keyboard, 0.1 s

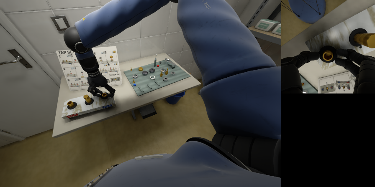R -244 507 409, 1 100 -1, -98 2 20, 44, tips 0 -35 159, 15 32 160, -15 31 160. Base. Camera 591, 0 77 64, 100 0 0

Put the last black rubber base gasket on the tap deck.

> f2 x15
